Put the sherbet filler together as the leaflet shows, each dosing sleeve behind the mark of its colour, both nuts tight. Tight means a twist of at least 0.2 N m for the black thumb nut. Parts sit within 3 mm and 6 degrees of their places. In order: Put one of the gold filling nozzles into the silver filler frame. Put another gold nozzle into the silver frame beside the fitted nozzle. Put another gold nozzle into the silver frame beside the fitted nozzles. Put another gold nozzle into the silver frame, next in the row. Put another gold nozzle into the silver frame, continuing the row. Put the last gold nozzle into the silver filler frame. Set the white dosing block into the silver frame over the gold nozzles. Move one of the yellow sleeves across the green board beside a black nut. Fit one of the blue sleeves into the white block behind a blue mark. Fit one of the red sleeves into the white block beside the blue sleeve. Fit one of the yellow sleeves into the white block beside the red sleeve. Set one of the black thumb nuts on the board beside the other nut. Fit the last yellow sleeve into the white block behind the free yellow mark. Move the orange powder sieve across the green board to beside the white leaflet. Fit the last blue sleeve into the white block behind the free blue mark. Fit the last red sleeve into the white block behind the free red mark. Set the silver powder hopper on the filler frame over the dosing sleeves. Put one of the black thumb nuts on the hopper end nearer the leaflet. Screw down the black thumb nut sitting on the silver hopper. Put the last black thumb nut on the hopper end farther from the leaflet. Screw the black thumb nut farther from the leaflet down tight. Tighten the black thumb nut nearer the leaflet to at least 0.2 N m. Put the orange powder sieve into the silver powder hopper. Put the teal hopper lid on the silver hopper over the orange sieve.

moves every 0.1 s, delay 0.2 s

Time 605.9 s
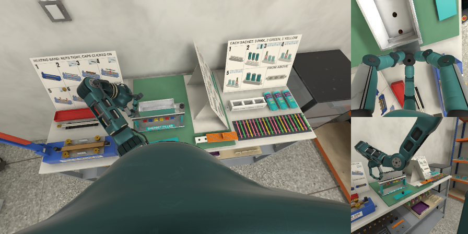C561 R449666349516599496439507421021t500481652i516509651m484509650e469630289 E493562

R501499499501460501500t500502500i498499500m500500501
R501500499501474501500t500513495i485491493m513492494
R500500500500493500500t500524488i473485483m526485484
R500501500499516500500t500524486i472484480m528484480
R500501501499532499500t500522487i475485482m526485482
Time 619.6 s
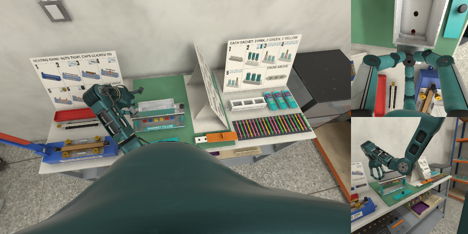C561 R450666348516599501471506405018t500483651i514508651m484509651e474635283 E493562

R501500500500497500500t500523488
R501500498t500521489i472484481m522487485
Ri471483480
hold
hold
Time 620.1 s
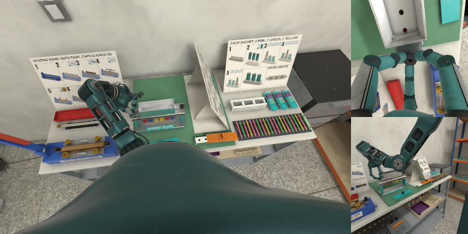C561 R449666348516599498447506415017t500484651i516509652m486508650e471632286 E493562

R500500500500500500500t500520489i473484481
hold
hold
hold
Rt500519490i474484482m521488487
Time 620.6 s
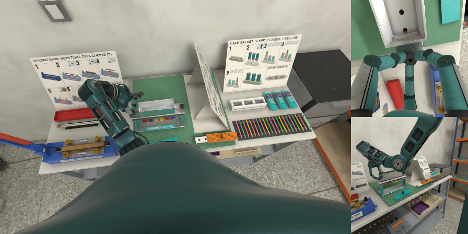C561 R449666349516599498447506416017t500484651i516509652m486508650e470631287 E493562

Rt500509496i487492493m511494495
Rt500499500i499500500m500500501
Ri501500500m499500500
Rt500499500i501501500m499501500
Rt500499499i501501499m499501499
Rt500497499i502501499m498501499
Rt500494500i504502500m494503500
Rt500494501m493504502
Rm495503502
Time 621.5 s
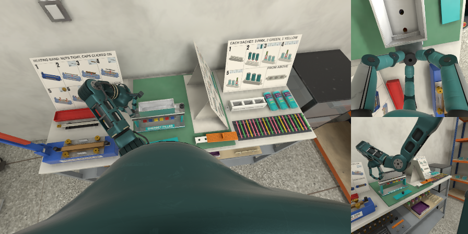C561 R449666349516599498447506415022t500481651i519511652m484509651e470631287 E493562

hold
R501500499500492499500
R501501497501479499500
R501501496501470499500
R501500497501467500500
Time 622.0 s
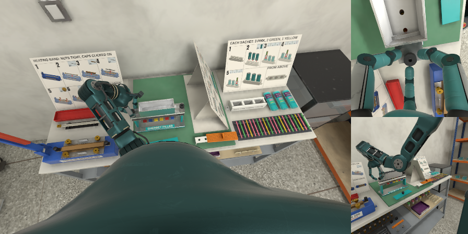C561 R449666349516599498450507414034t500475652i522513652m478513652e471632286 E493562

R501500499501475500500t500504500i497498500m504498500
hold
R500500500500497500500t500504500
Rt500504500i497498500m504498500
R500500500t500504500i497498500m504498500
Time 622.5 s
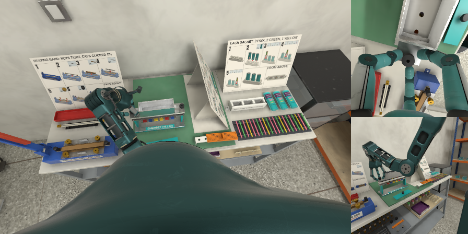C561 R449666348516598507491508401031t500476652i521512652m479512652e477637280 E493562

Rt500499500
Ri497498500m504498500
Ri497498501m499500500
Ri497498501
Rt500501500i499499500m502499499
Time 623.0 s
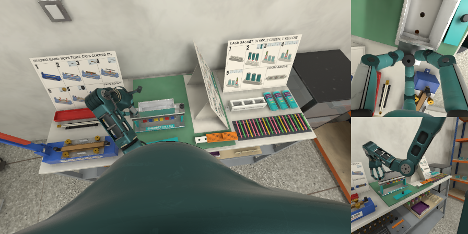C561 R449666348516598507492508401023t500478652i516509652m484509653e477637280 E493562

Rt500512495i486492491m516491491
Rt500518492i480488486m523487487
Rt500515493i482490488m520488488
Rt500518491i478488485m524486485
Rt500520489i475486482m527485482
Rt500523487i472484479m530483478
Rt500525485i470483476m532481475
Rt500526484i469482474m534481473
hold
Rt500526485
hold
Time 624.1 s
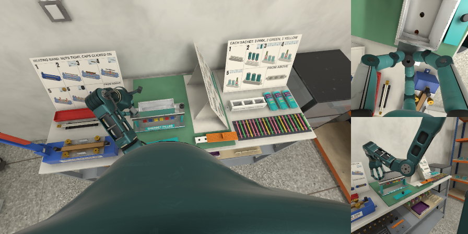C561 R450667348516599506491508401017t500481651i513508651m486508651e477637279 E493562

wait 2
R499499501500506500500
R498499502501513500500
R498499502501516500500
R499499503501517500500
R499499503500517500500
R500499503500517500500i469483475m532482474
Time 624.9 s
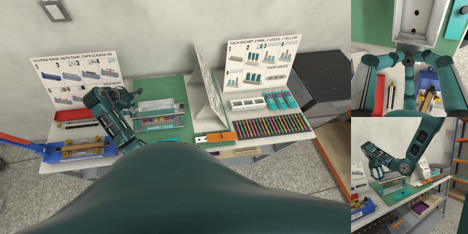C561 R449667348516599505478508403017t500481651i513508651m487508651e475636282 E493562

R501499503500518499500t500527484m531483475
R501499503501517499500
R502499503501514500500
R502499502500510500500
R502499502500508500500
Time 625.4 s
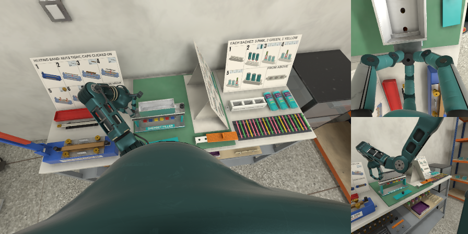C561 R449667348517598500451508413016t500480651i513508651m488507651e471632286 E493562

R502499502500507499500
R502499502500507500500
R501500500500500500500
Ri470481476m530483477
hold
